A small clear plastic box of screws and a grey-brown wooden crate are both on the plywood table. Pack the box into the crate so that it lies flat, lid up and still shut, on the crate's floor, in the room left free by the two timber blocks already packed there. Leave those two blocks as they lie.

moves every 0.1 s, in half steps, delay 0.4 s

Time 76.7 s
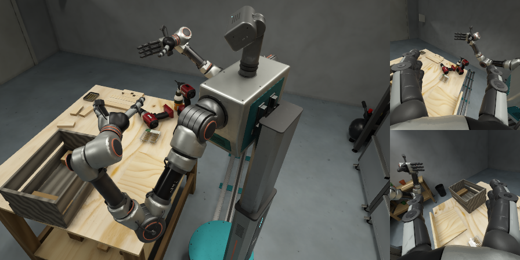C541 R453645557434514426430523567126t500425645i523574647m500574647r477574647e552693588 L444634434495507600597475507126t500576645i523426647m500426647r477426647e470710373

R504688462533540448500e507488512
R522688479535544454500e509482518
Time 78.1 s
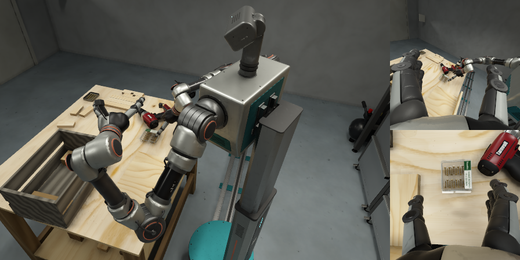C541 R465748546445583511523502597126t500425645i523574647m500574647r477574647e558687595 L444634434495507600597475507126t500576645i523426647m500426647r477426647e470710373

hold
R491506502500500493500t500504500i500496500m500496500r500496500
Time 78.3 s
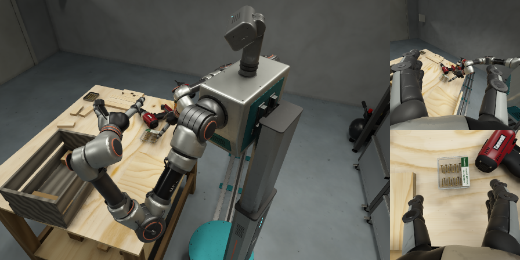C541 R467751547445582515526500597126t500425645i523574647m500574647r477574647e558687595 L444634434495507600597475507126t500576645i523426647m500426647r477426647e470710373

R481514504496500485500t500505500i500495500m500495500r500495500
R469520506494502479500
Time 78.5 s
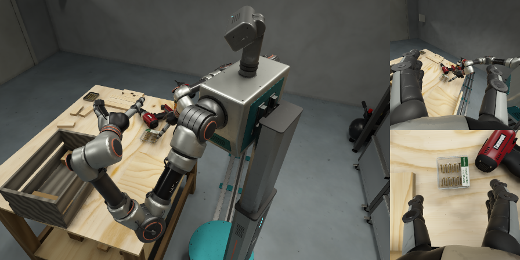C541 R467752547445582515526500597126t500425645i523574647m500574647r477574647e558687595 L444634434495507600597475507126t500576645i523426647m500426647r477426647e469710373

R463524508494502475500t500502500i500501500m500501500r500501500
R462524509492500473500t500505502i500498501m500498501r500498501
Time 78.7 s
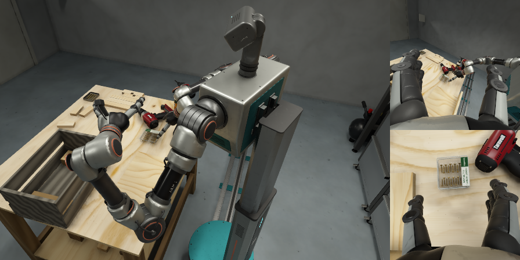C541 R467751547445582515526500597126t500425645i523574647m500574647r477574647e558686595 L444634434495507600597475507126t500576645i523426647m500426647r477426647e469710373

R463524508492500473500t500501500i500498500m500498500r500498500
R468530507492500476500t500504501i500498500m500498500r500498500
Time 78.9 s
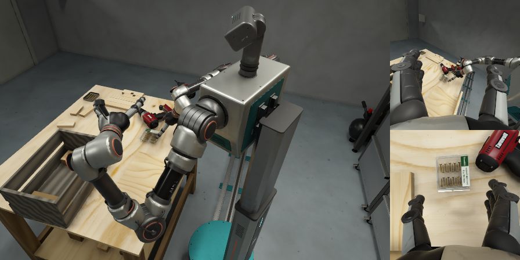C541 R465753547449585514526500597125t500428645i523570647m500570647r477570647e555686594 L444634434495507600597475507126t500576645i523426647m500426647r477426647e469710373

R475536506493500480500t500512502i500494501m500494501r500494501
R485538504496502488500t500499499i500500499m500500499r500500499
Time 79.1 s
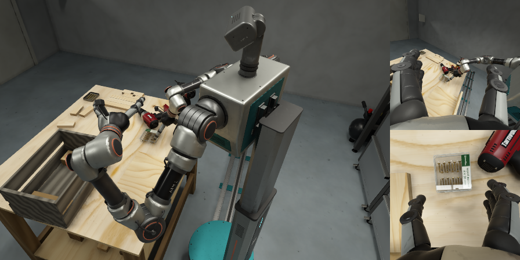C541 R461756548458590512527500596122t500429645i523569647m500569647r477569647e550685592 L444634434495507600597475507126t500576645i523426647m500426647r477426647e469710373

R496534501t500502500i500498500m500498500r500498500
R500530500t500494498i500502499m500502499r500502499
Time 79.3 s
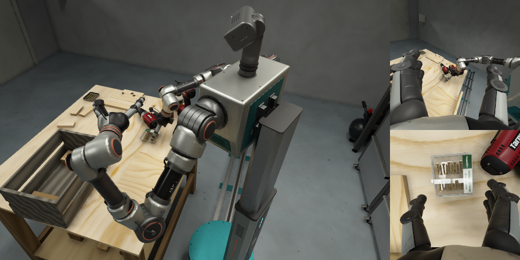C541 R457759549467594510527500596119t500431646i523568647m500568647r477568647e544685588 L444634434495507600597475507126t500576645i523426647m500426647r477426647e469710373

R501524502
R500514500
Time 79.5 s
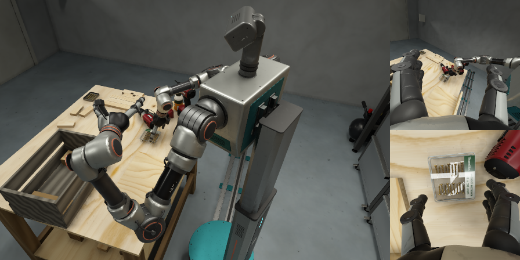C541 R454763550475597507527500596115t500434647i523567647m500567647r477567647e540686584 L444634434495507600597475507126t500576645i523426647m500426647r477426647e469710373

hold
hold
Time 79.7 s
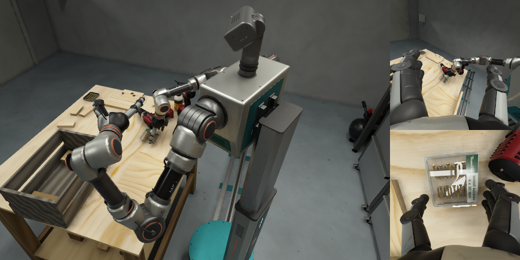C541 R454767550477597506528500596113t500435646i523565647m500565647r477565647e539687582 L444634434495507600597475507126t500576645i523426647m500426647r477426647e469710373

Rt500503500i500497500m500497500r500497500
Rt500509500i500492500m500492500r500492500
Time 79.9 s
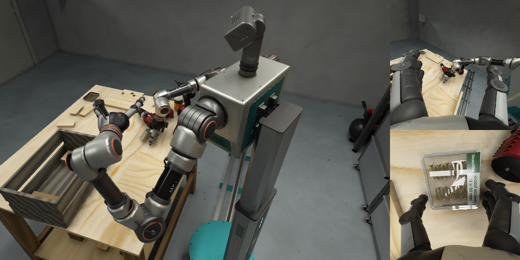C541 R454769550477597507528500596115t500434646i523566647m500566647r477566647e539688581 L444634434495507600597475507126t500576645i523426647m500426647r477426647e469710373

Rt500512500i500488500m500488500r500488500
Ri500489500m500489500r500489500
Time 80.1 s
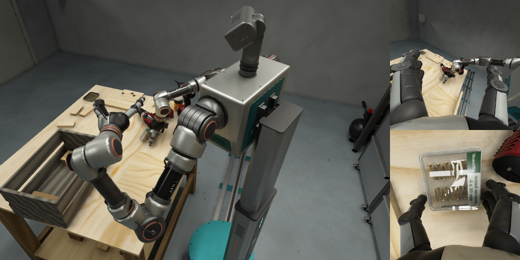C541 R454770550477597507528500596117t500432645i523566647m500566647r477566647e539689581 L444634434495507600597475507126t500576645i523426647m500426647r477426647e469710373

Rt500507500i500488500m500488500r500488500
Rt500497500i500499500m500499500r500499500
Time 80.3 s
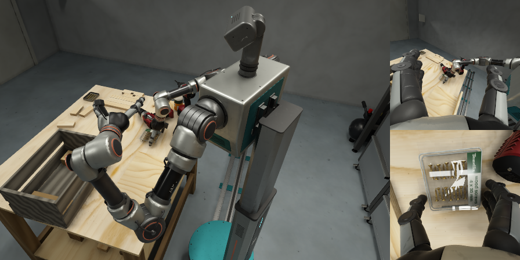C541 R454770550477597507528500596114t500433645i523565647m500565647r477565647e539689581 L444634434495507600597475507126t500576645i523426647m500426647r477426647e469710373

Rt500508502i500496501m500498501r500498501
Rt500519502i500493501m500495501r500495501
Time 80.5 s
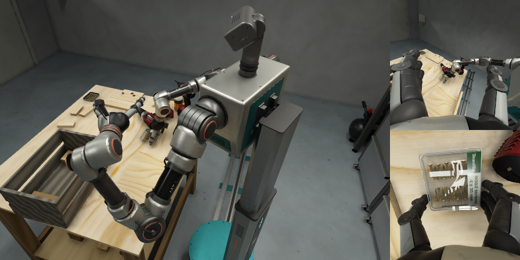C541 R454770550477597507528500596099t500440645i523557647m500557647r477557647e539689581 L444634434495507600597475507126t500576645i523426647m500426647r477426647e469710373

Rt500523502i500491501m500492501r500490501
Rt500522501i500485500m500487500r500485500
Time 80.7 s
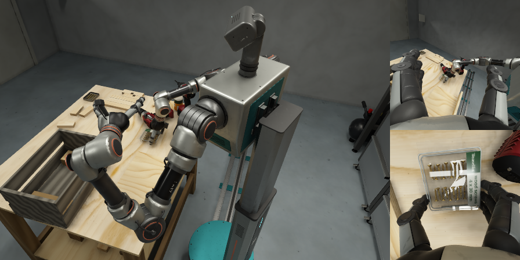C541 R454770550477597507528500596096t500440645i523554646m500553647r477553647e539689581 L444634434495507600597475507126t500576645i523426647m500426647r477426647e469710373

Rt500523500i500484500m500486500
hold
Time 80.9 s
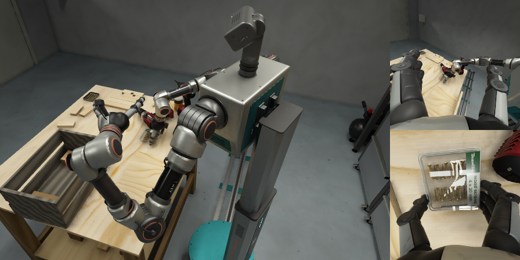C541 R454770550477597507528500596098t500439645i523555647m500554647r477553647e539689581 L444634434495507600597475507126t500576645i523426647m500426647r477426647e469710373

Ri500486500m500488500
R500498500
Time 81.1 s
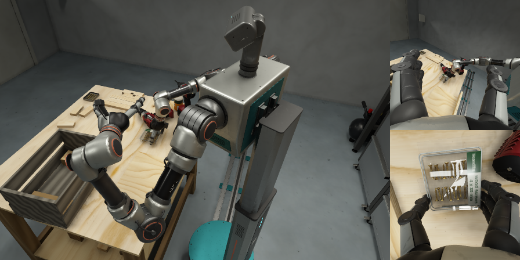C541 R454770550477597507528500596094t500442646i523555647m500554647r477554647e539689581 L444634434495507600597475507126t500576645i523426647m500426647r477426647e469710373

R500484500
R500468500
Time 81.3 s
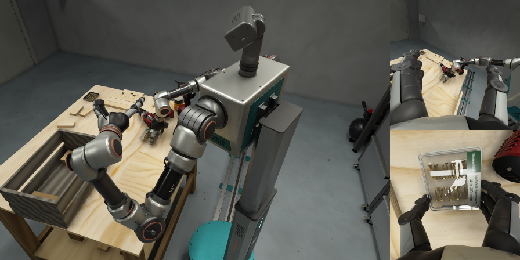C541 R454770550477597507528500596094t500442646i523555647m500553647r477553647e539689581 L444634434495507600597475507126t500576645i523426647m500426647r477426647e469710373

R500452500
R501438502
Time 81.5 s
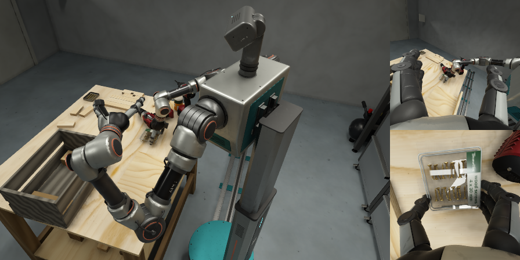C541 R454770550477597507528500596094t500441646i523554647m500553647r477553647e539689581 L444634434495507600597475507126t500576645i523426647m500426647r477426647e469710373

R501426502
R499414498
